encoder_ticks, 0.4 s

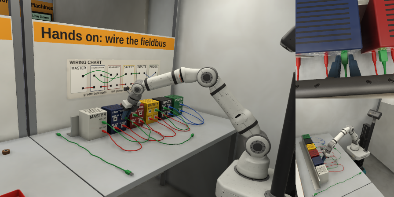R joints -19 36 74 -16 45 33, 757 194 101, 47 -5 -88, -9 -100 1, 17. Torso joints 382. Base. Camera -143 1169 510, 59 -78 -21, -79 -61 6
1831,2462,2889,1862,2561,2426,17,382,0,0,2048

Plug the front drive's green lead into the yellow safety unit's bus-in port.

1831,2460,2892,1860,2558,2427,30,382,0,0,2048
